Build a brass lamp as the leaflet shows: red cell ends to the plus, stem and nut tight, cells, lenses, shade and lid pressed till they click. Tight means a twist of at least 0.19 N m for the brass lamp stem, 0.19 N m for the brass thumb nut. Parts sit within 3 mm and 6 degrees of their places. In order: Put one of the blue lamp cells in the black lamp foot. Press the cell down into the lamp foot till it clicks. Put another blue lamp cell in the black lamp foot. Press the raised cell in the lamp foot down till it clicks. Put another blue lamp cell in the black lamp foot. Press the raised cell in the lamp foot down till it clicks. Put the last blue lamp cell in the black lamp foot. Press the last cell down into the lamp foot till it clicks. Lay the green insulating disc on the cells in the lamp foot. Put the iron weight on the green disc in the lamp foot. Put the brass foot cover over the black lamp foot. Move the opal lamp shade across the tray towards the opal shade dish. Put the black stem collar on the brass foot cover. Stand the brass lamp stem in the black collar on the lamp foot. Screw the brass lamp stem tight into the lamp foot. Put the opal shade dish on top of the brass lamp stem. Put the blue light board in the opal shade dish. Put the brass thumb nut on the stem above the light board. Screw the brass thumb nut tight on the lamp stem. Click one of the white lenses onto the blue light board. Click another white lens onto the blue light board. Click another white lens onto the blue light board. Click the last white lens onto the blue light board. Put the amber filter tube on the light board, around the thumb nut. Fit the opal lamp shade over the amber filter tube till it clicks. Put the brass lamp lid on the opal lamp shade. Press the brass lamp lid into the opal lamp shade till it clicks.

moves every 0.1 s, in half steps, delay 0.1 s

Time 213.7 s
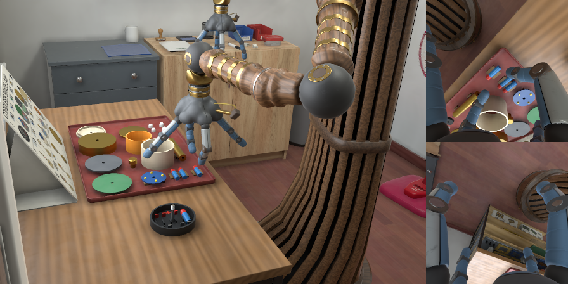C525 R515630755500600500509500400196t500390679i609500679m500609679r391500679e586502805 L497653559500600500536500407057t500538679i644500660m500462679r354500657e562576477

L504508502
hold
hold
hold
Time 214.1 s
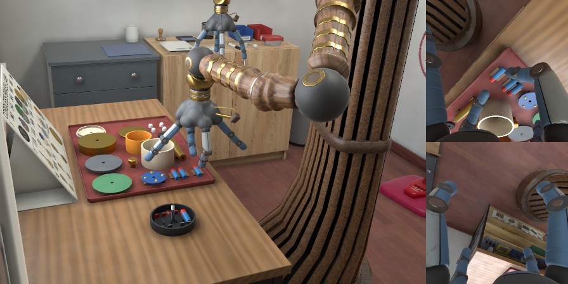C525 R515630755500600500509500400196t500390679i609500679m500609679r391500679e586502804 L498656561500600500535500406057t500538679i644500660m500462679r354500657e561577479

hold
hold
L502500496
hold
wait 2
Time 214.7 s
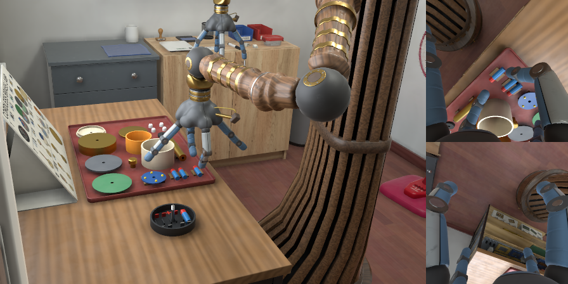C525 R515630755500600500509500400196t500390679i609500679m500609679r391500679e586502805 L498656561500600500535500406057t500538679i644500660m500462679r354500657e562577478

L502518498
L502536498
L502540498
L502532498
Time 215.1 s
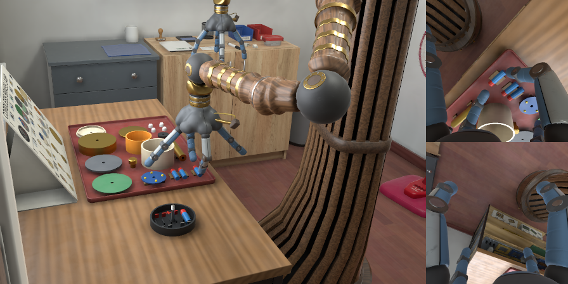C525 R515630755500600500509500400196t500390679i609500679m500609679r391500679e586502805 L498661561500600500535500406057t500538679i644500660m500462679r354500657e562579479

L502518500
hold
hold
Lt500498500i502500498m500503500
Lt500492500m500506500
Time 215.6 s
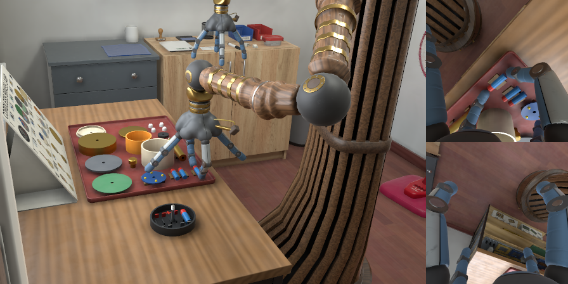C525 R515630755500600500509500400196t500390679i609500679m500609679r391500679e586502805 L498665561500600500535500406057t500538679i644500660m500462679r354500657e563580480

Lt500490500
Lt500495500i503500497m500506500
Lt500500499m500504498
Lt500499498i501500499m500507497r505500504
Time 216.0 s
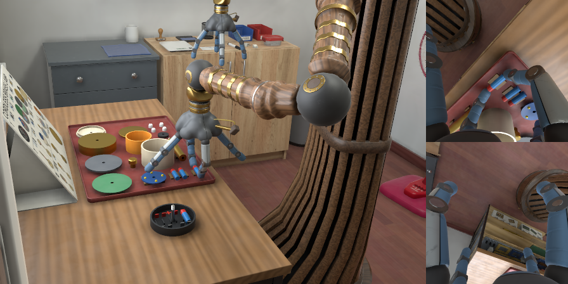C525 R515630755500600500509500400196t500390679i609500679m500609679r391500679e586502805 L498664560500600500535500406046t500532679i642500661m500466680r354500657e563580480

Lt500497498i499500501m500506497r507500506
Lt500495498i498500502r508500506
Lt500495499i498500502r508500506
Lr507500505
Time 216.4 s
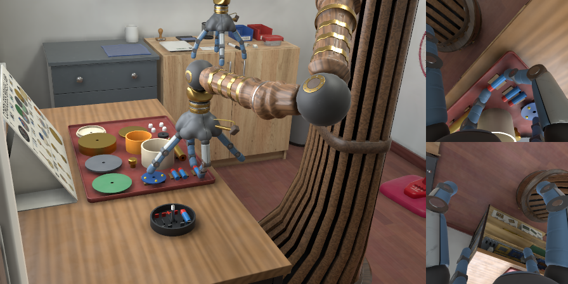C525 R515630755500600500509500400196t500390679i609500679m500609679r391500679e586502805 L498665560500600500535500406046t500533679i640500663m500467679r362500664e563580480

hold
L502498498
L502494496
L500482484
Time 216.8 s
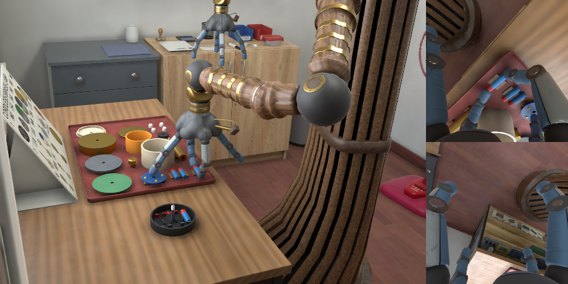C525 R515630755500600500509500400196t500390679i609500679m500609679r391500679e586502805 L498664560500600500535500406046t500532679i637500665m500467679r367500667e563580480

L496472466i500500499m500506498r502500501
L492472438
L488476414
L486480402
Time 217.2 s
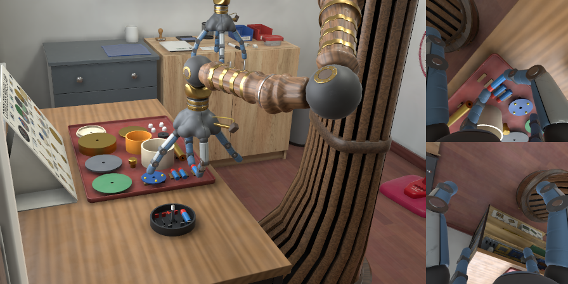C525 R515630755500600500509500400196t500390679i609500679m500609679r391500679e586502805 L496659550500600500535500406046t500532679i633500668m500467679r369500669e566575476

L484484398
L484484398
L484482400
L486484400
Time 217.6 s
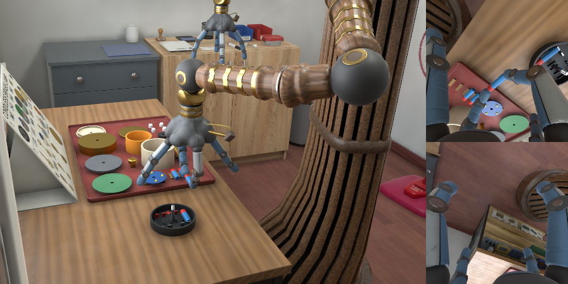C525 R515630755500600500509500400196t500390679i609500679m500609679r391500679e586502805 L493655528500600500535500406046t500532679i632500669m500467679r369500669e576565471

L486484400
L486486404
L486492412
L490502432
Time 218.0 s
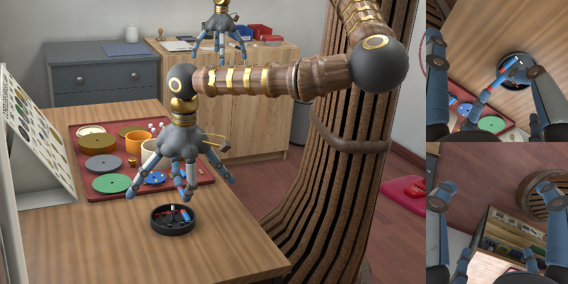C525 R515630755500600500509500400196t500390679i609500679m500609679r391500679e586502805 L489652506500600500535500406046t500532679i632500669m500467679r369500669e582558468

L496508458
L498506480
hold
hold
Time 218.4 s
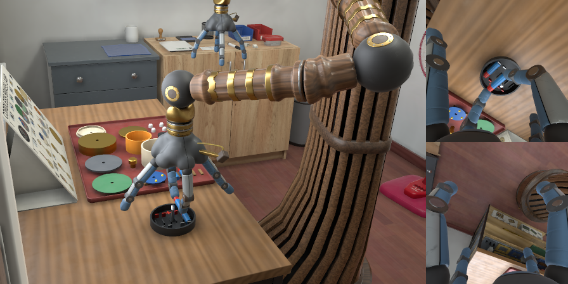C525 R515630755500600500509500400196t500390679i609500679m500609679r391500679e586502805 L488654498500600500535500406046t500532679i632500669m500467679r369500669e584557467

hold
hold
hold
L502500502
hold
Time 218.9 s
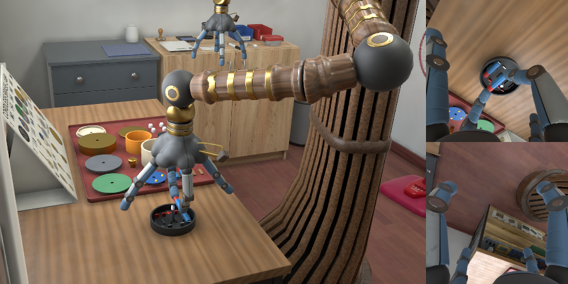C525 R515630755500600500509500400196t500390679i609500679m500609679r391500679e586502805 L488654498500600500535500406046t500532679i632500669m500467679r369500669e584557467

hold
hold
L502512500
L504528500
L504534500
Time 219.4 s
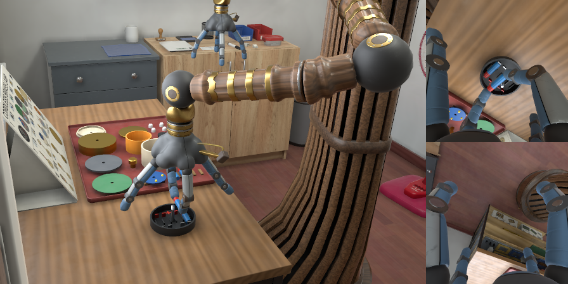C525 R515630755500600500509500400196t500390679i609500679m500609679r391500679e586502805 L488655498500600500535500406046t500532679i632500669m500467679r369500669e584557468

L502528500t500497499i505500496m500505499
L502516500500500500500t500499500i502500499m500502500
Lt500501500i501500500m500499500
Lt500501500
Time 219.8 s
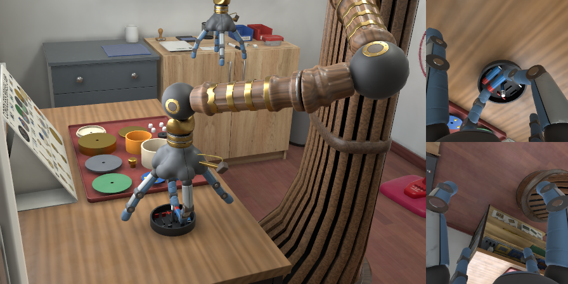C525 R515630755500600500509500400196t500390679i609500679m500609679r391500679e586502805 L488661498500600500535500406046t500532679i632500669m500466680r369500669e584561469

Lt500502499m500498499
Lt500503500m500497500
Lt500503500m500497500
Li507500495r493500496
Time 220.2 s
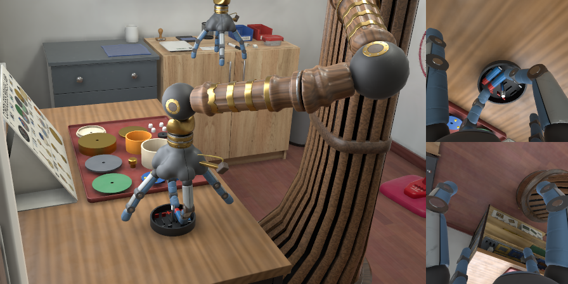C525 R515630755500600500509500400196t500390679i609500679m500609679r391500679e586502805 L488661498500600500535500406051t500535679i631500669m500464679r369500669e584561469

Li511500492r490500493
L502492500i510500492r490500492
L502486500i507500494m500501500r493500494
L502476500i506500495r495500495
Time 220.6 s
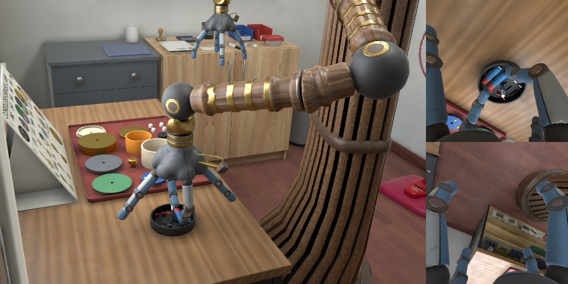C525 R515630755500600500509500400196t500390679i609500679m500609679r391500679e586502805 L488661498500600500535500406054t500537679i640500663m500463679r360500663e584560469

L502472500r497500497
L502480500r498500498
hold
hold
